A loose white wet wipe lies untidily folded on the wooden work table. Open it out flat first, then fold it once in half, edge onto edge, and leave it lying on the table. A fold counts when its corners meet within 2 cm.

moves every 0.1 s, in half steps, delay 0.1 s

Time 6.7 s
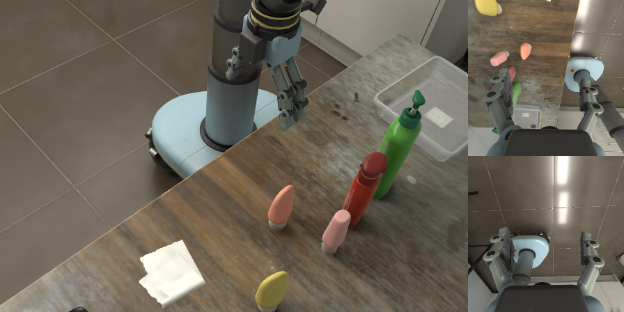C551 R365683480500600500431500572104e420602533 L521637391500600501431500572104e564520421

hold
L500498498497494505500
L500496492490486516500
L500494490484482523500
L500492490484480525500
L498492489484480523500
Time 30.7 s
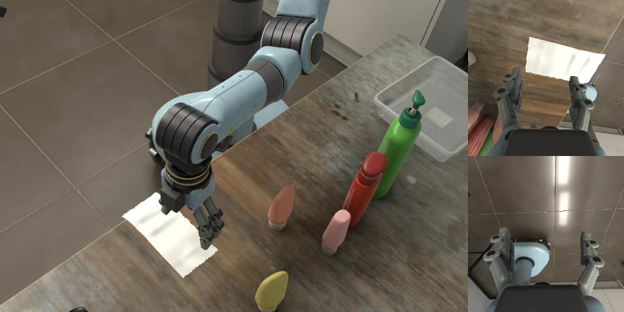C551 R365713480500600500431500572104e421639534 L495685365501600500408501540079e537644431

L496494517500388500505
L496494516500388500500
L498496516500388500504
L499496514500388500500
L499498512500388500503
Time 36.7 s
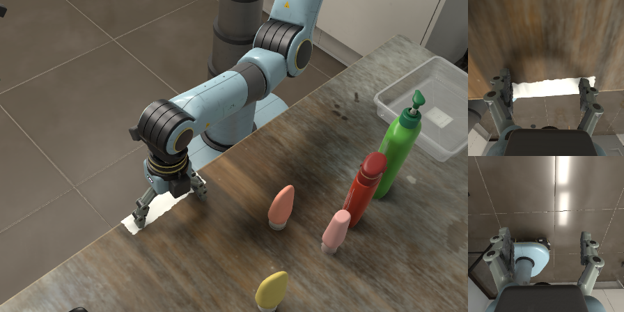C551 R365713480500600500431500572104e421639534 L485702381499600501420499440103e535655442

hold
hold
hold
hold
hold
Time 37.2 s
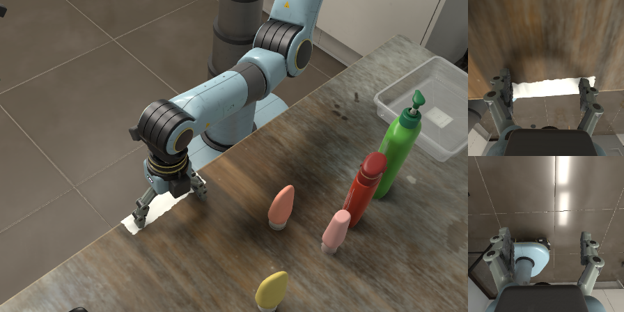C551 R365713480500600500431500572104e421639534 L485702381499600501420499440103e535655442

hold
hold
hold
hold
hold
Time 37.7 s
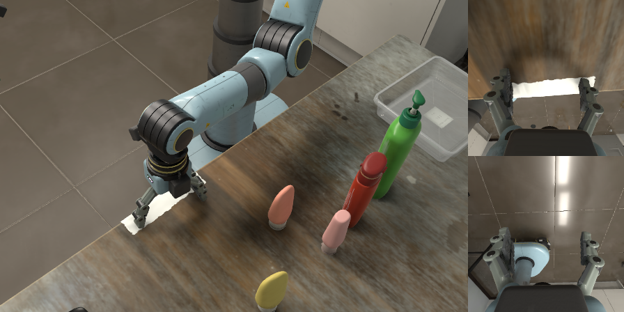C551 R365713480500600500431500572104e421639534 L485702381499600501420499440103e535655442

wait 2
L501506504
L496506509
L490506514
L487506518
L487506518
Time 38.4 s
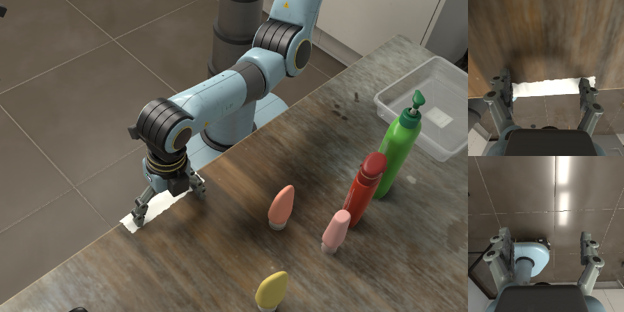C551 R365713480500600500431500572104e421639534 L484702383499600501420499440103e534655443

L488506516500500498500
L488506516
L491506512
hold
hold
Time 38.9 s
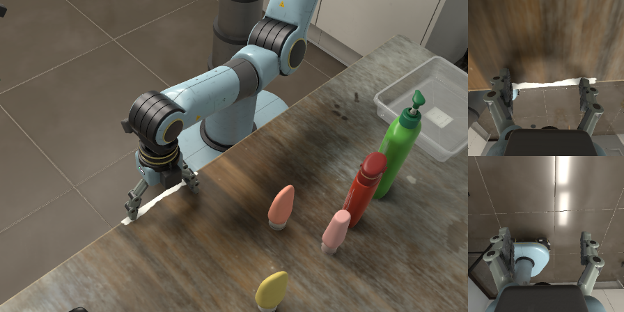C551 R365713480500600500431500572104e421639534 L481702385499600500420499440103e532656445

hold
hold
hold
hold
hold
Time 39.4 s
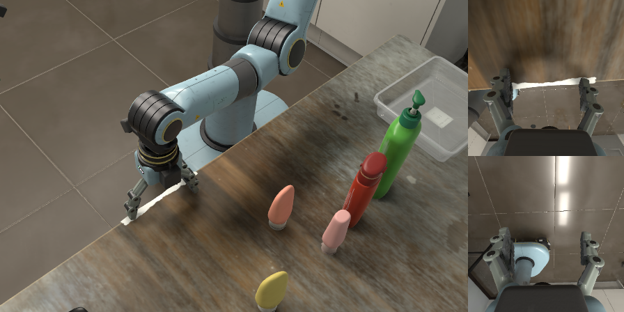C551 R365713480500600500431500572104e421639534 L481702385499600500420499440103e532656445

hold
hold
hold
L499506506
L496506507
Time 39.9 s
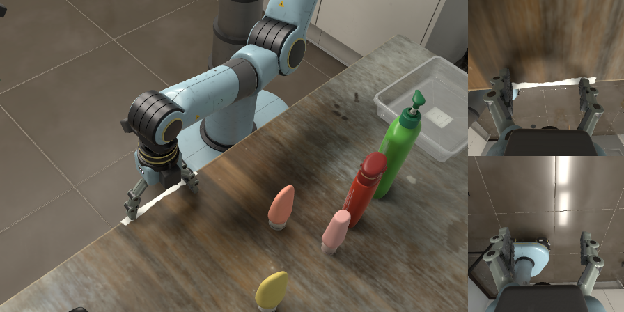C551 R365713480500600500431500572104e421639534 L481702385499600500420499440103e532656445

hold
hold
hold
hold
hold
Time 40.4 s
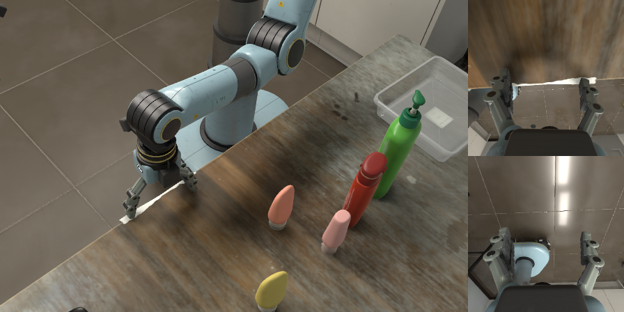C551 R365713480500600500431500572104e421639534 L480702386499600500420499440103e532656446

hold
hold
hold
hold
hold
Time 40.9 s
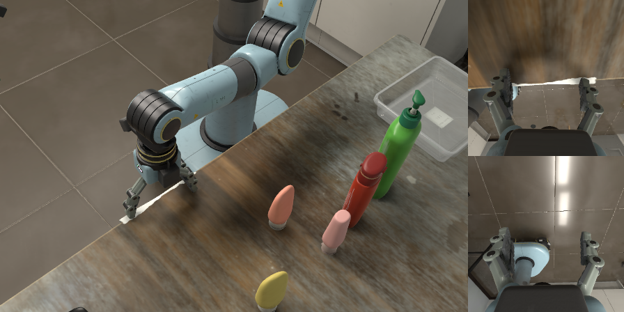C551 R365713480500600500431500572104e421639534 L480702386499600500420499440103e532656446

hold
hold
hold
hold
hold
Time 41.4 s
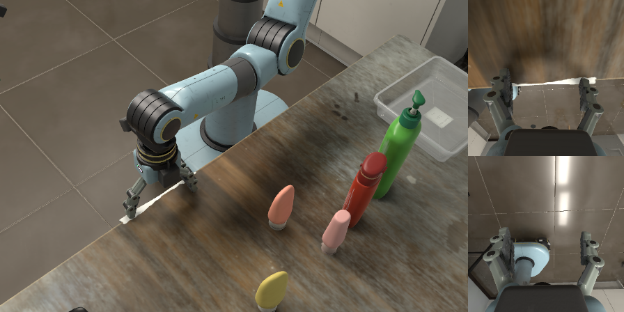C551 R365713480500600500431500572104e421639534 L480702386499600500420499440103e532656446

hold
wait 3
L507506496
L515506489
L520506484
L521506482
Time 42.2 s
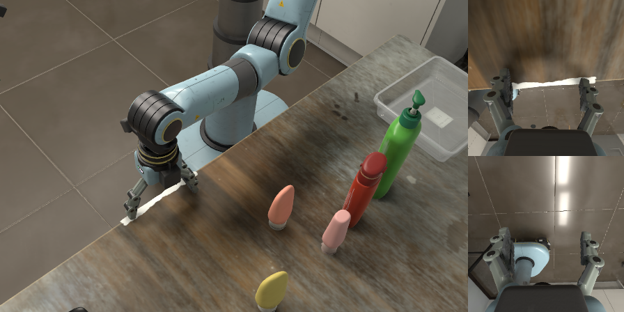C551 R365713480500600500431500572104e421639534 L481702385499600501420499441104e533656444

L521506482
L521506482
L521506482
L519506482
L513506489
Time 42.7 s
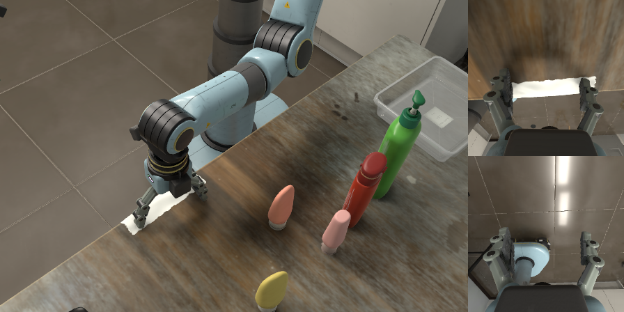C551 R365713480500600500431500572104e421639534 L486702380498600501420499441104e536654442

hold
hold
hold
hold
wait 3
L498506508
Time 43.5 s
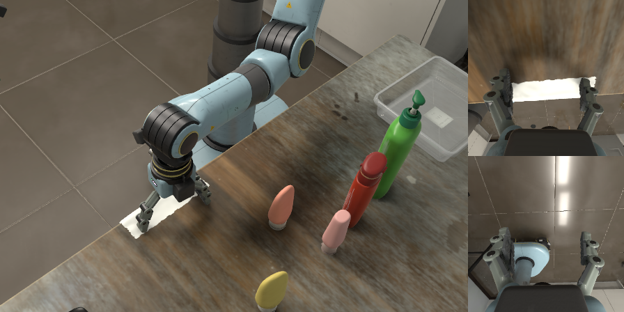C551 R365713480500600500431500572104e421639534 L487702379499600501419499441104e536654441

L490506514
L485506519
L485506521
L485506521
L485506521
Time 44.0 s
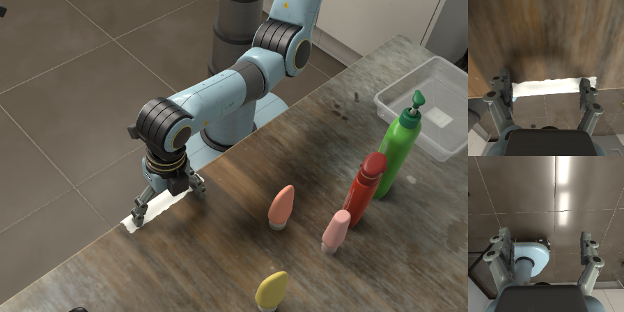C551 R365713480500600500431500572104e421639534 L483702383499600500420499440104e534656444

L485506521
L485506519
L490506514
L496506507
hold
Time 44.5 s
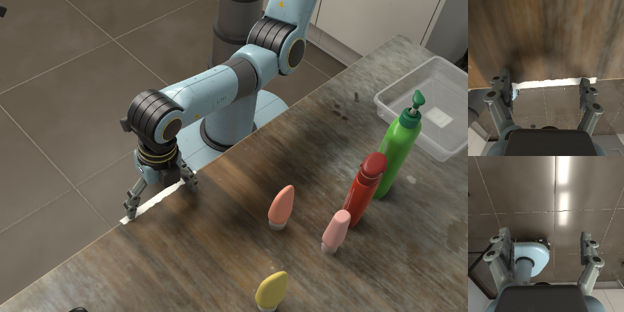C551 R365713480500600500431500572104e421639534 L480702386499600500420499440104e532656446

hold
hold
hold
hold
hold
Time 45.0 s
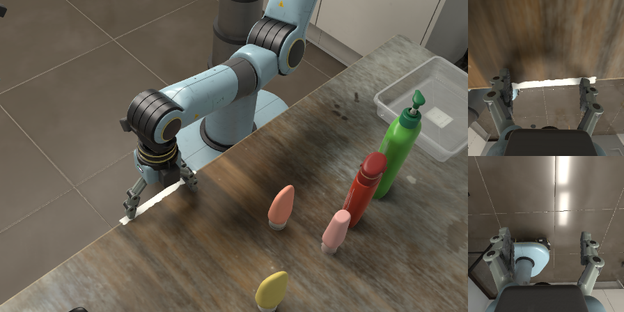C551 R365713480500600500431500572104e421639534 L480702386499600500420499440104e532656446

hold
hold
hold
hold
hold
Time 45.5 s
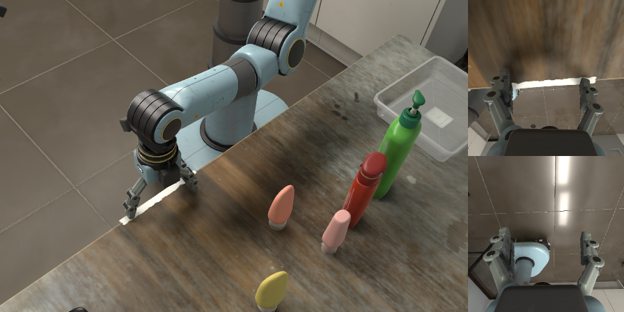C551 R365713480500600500431500572104e421639534 L480702386499600500420499440104e532656446

hold
hold
L513506491
L524506479
L532506471
L532506469
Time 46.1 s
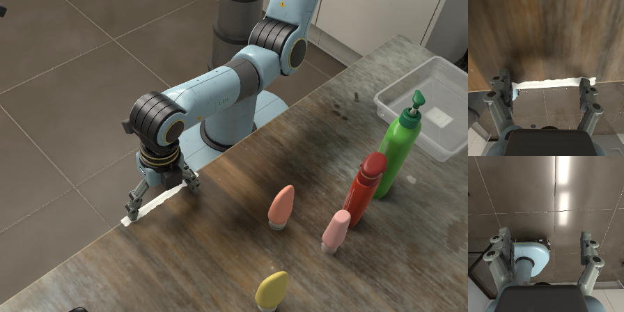C551 R365713480500600500431500572104e421639534 L483702383499600500419499441104e534655443

L532506469
L532506471
L534506471
L534506471
L534506469
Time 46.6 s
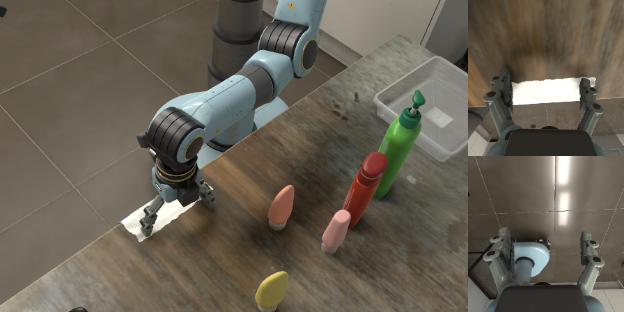C551 R365713480500600500431500572104e421639534 L490702376498600501419499441104e539653439

L532506469
L532506471
L532506471
L534506471
L534506471
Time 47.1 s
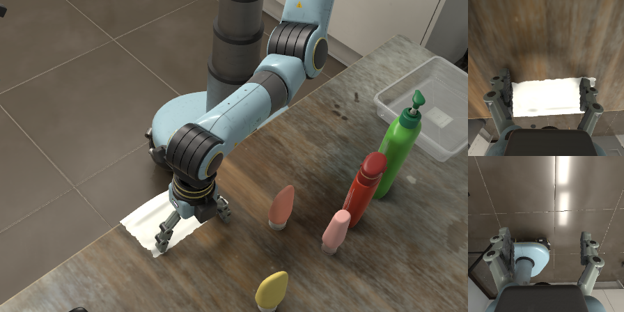C551 R365713480500600500431500572104e421639534 L497702368498600501419499441104e542649434

L532506471
L532506471
L532506471
L531506473
L523506483
